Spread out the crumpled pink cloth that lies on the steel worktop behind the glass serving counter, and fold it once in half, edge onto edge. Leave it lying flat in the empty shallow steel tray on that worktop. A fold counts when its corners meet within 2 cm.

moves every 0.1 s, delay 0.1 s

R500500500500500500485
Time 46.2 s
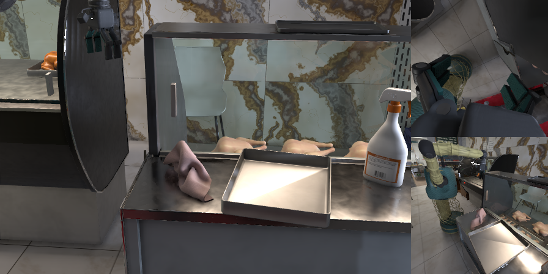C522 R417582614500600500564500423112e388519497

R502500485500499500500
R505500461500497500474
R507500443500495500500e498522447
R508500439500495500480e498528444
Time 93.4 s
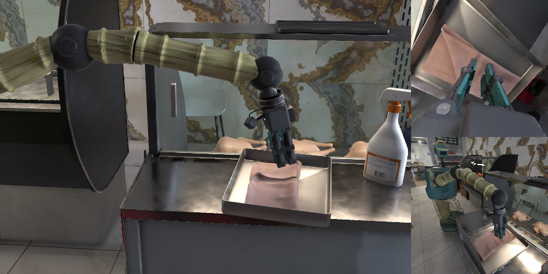C522 R550631526525597494510491401020e416560536

R509510494509491496500
R518521489517483493500
R517526485516485494500
R512524491511490495500
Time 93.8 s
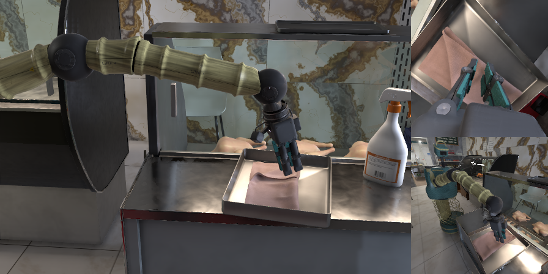C522 R554637523530594513524505403020e417564527

R504519499506495497500
R496513503502499498508
R492503510501500499500
R491501515500500500521e503514502
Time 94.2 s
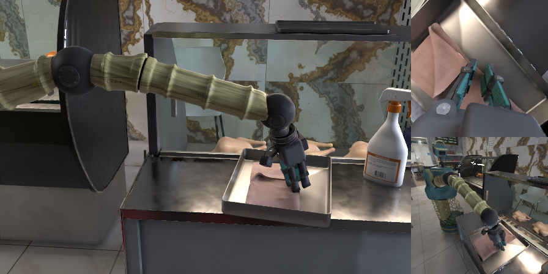C522 R558646520532592522531512406027e418567520

R492501515e505518503
R493502514499500500517
R495503511499500499500
R498506508498500499518
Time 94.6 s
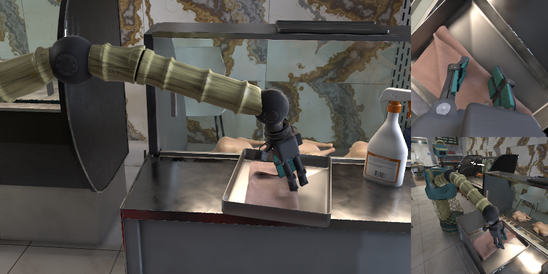C522 R555645526532592521531511406058e417563524

R500509507498500500500
R501510506499500500519
R502510505499500500500
R501509506499500500519
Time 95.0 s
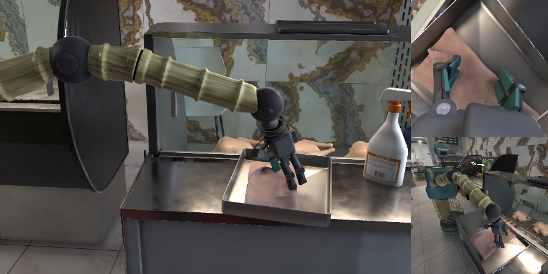C522 R555647530533592518531508405088e418566526

R499506511
R498505512501500500510
R498503508
R499501504
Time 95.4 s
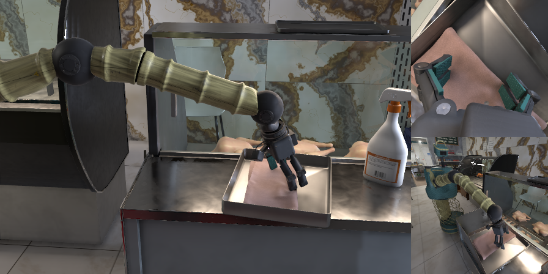C522 R555649534533593517531507405110e418566529

R497496508499500499497
R495492515498500499500
R492490523501500500500
R490489525505500501496
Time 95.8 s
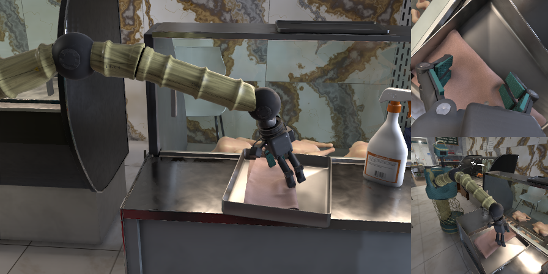C522 R554648538534593516531505405108e417564532

R491484519505500501497
R495477510502500501490
R495474498498499501500
R491472488495498500467
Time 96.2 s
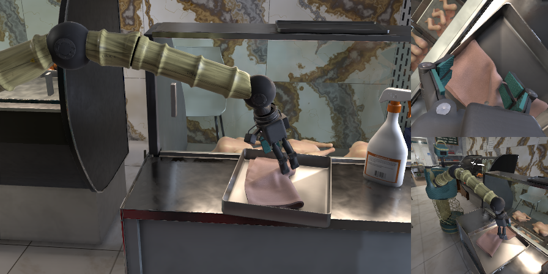C522 R551640545533592520531510405101e415558533

R479471476489497499500
R468471466483495499470
R463472462480494499500e472453518
R465475464480495500500e474461521
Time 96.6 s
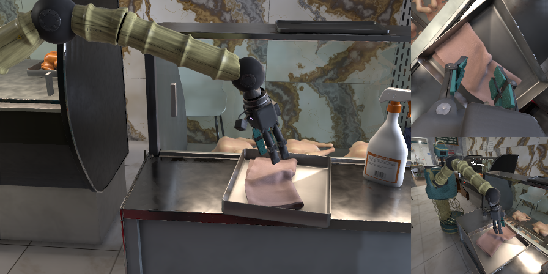C522 R541629533533594505537492407051e408542534

R478484478487497500500
R493495491
hold
hold
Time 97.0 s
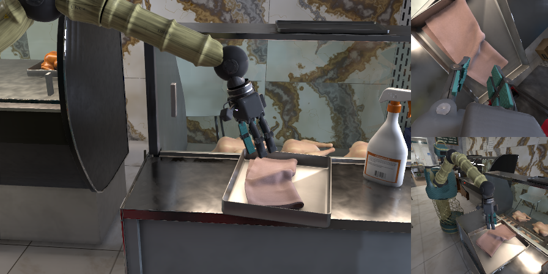C522 R534624524534594493540479411050e400530539

R503512489503510508496
R505525476506519515491
R510536469508521517500
R512538469509520516500
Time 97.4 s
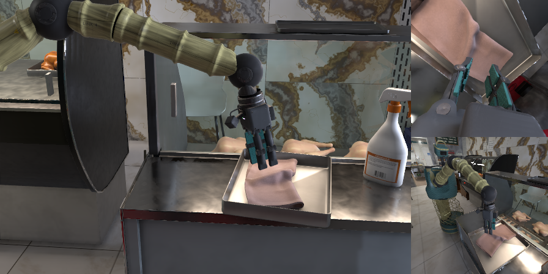C522 R535631518519598493526488404041e407541536

R506531476507515512500
R501523486504509507500
R497517497501504503500
R495514503500502501500
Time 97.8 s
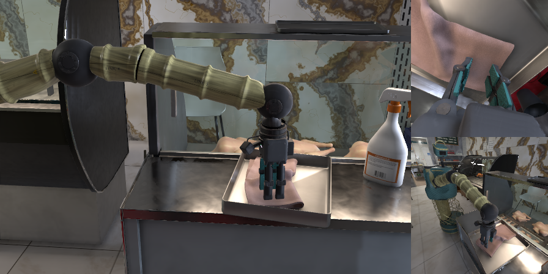C522 R540646507502600500508500400041e418565527

R491506505500505500500
R486504501500510500500
R485504498500513500500
R487504495500514501500
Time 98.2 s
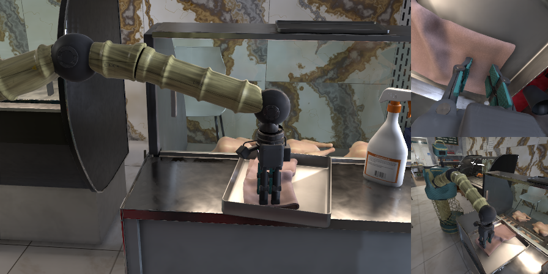C522 R537647507501600500497500400041e417561528

R490506492500514502500
R493507489500514501500
R497498490501509501500
R501485492501503501500
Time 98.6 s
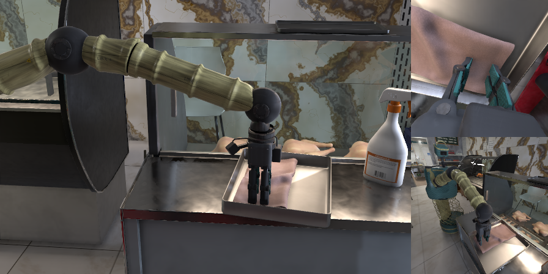C522 R532646506501600499477499403041e416560527

R499475499499498499500
R494468507498495495500
R488467513495490490500
R483468517492484484500
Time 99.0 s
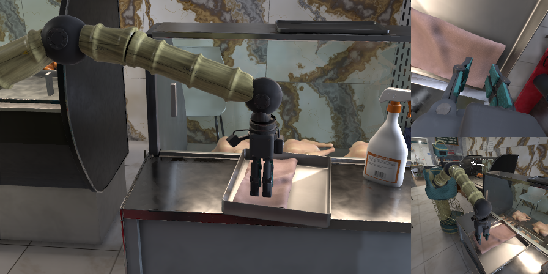C522 R532638504505600499481500402041e413552528

R481469520491481481500
R480471521491481482500
R486481515493487488500
R495494506
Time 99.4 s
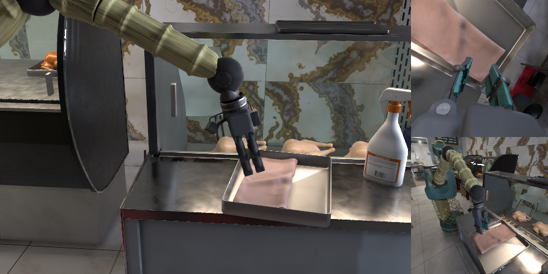C522 R525626511531595492507490401041e395524537

R503505499500499500500
R507510492
R508513489501500501513
R508509507499489503500
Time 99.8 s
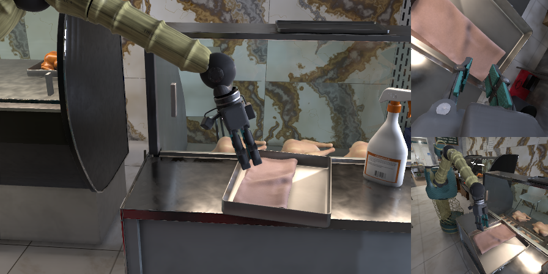C522 R525626511533594491509488401042e396524535

R509504530496476505522
R509504538494470506500
R510506540494468507517
R512509537494468507500
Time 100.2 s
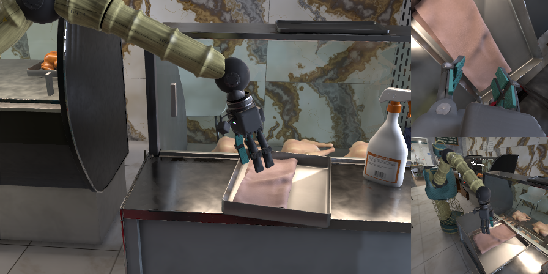C522 R531630522527596497544485411072e399528533

R514511534495468507517
R516514531495469507500
R518517528495469508517
R519520525496470508500
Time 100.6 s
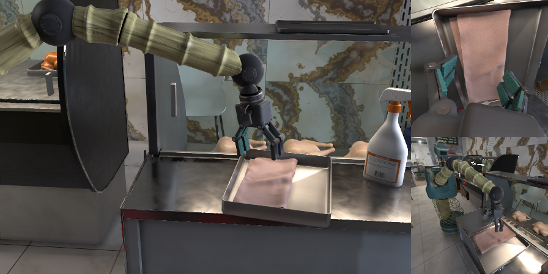C522 R536633538517599498581485444100e409544533

R516519526497472507500
R509518524498481504500
R502521518499492501500
R499515511
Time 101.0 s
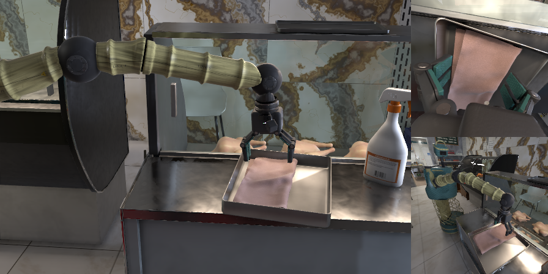C522 R543643547508600498597492476110e418566538

R498505505
hold
hold
hold
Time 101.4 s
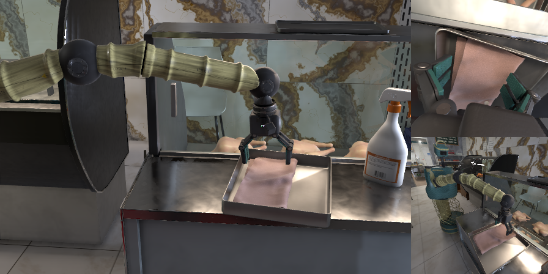C522 R542645550509600498597491476110e419570539

hold
R499499500
R498498500
R499499498
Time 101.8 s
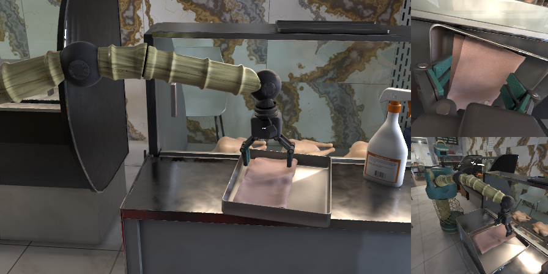C522 R543646549508600498597491476110e419570539

hold
hold
hold
hold
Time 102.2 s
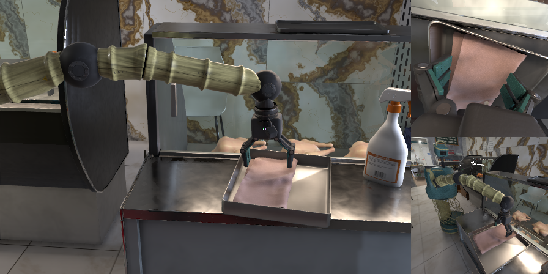C522 R543647548508600498597491476110e419571538

R499501501
R500506500
R500509500
R500509500
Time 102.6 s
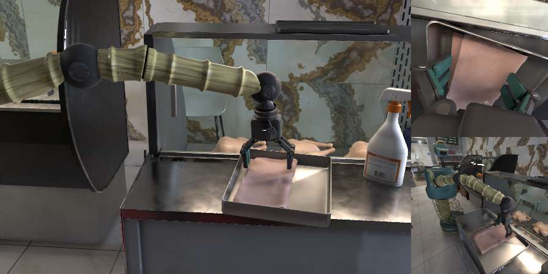C522 R543648548508600498597491476110e419572538

R499508500
R499507500
hold
R500504500
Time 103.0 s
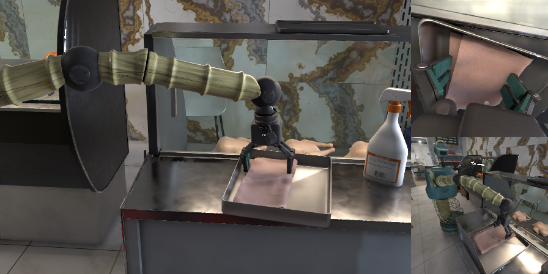C522 R543651548508600498597492476111e420574538

hold
hold
R500494500499500499494
R498486501499500498490
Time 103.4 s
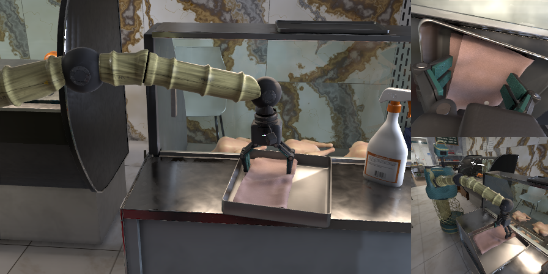C522 R543651548507600498597492476110e420575538

R493484502500501498490
R488486503500502499490
R486489504500502500465
R486491503500502501460
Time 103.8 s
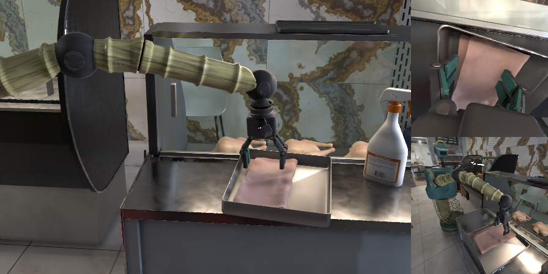C522 R539646549509600498596491474088e417565538

R488493502500502500466
R489495503500502500477
R491498503499502500500
R493500502499502500494
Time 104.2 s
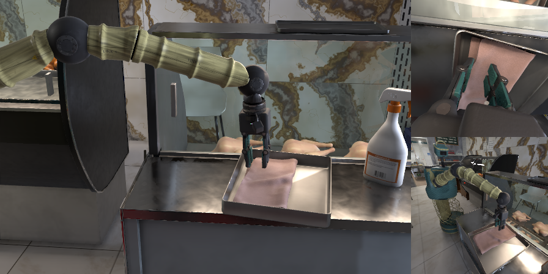C522 R534643550509600498595491471032e414556538

R494504501500502501500
R496506500
R498509500
R499509501
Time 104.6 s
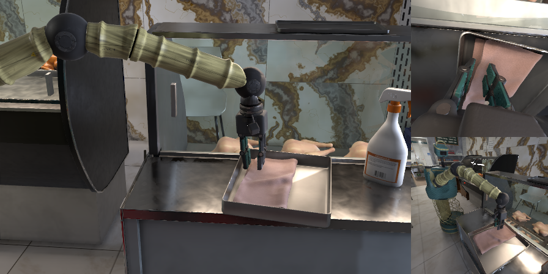C522 R533646550508600497595492469028e413554539

R499506501
hold
hold
hold
R500501500501500504500
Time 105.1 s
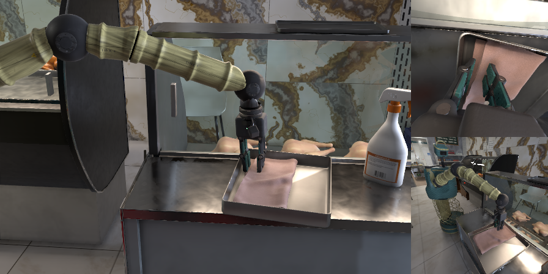C522 R532647550508600497595491469028e413554539

R501501500502500508490
R502502499502500506500
R503501499501500502490
R502501499500500501491
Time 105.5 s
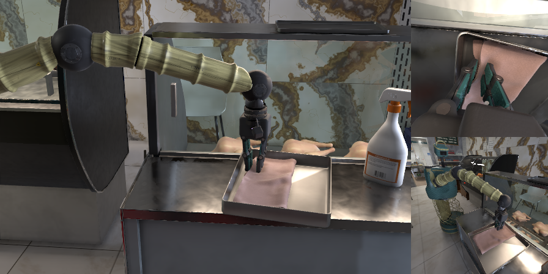C522 R533647550501600500595499469018e416561538

R503502499500500501492
R503502499
R503501499
R502500499
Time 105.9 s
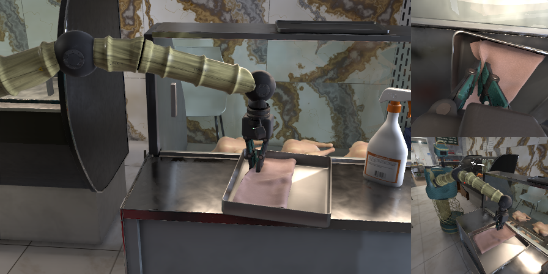C522 R535647550500600500595500469007e417564538

R502499499
hold
hold
hold
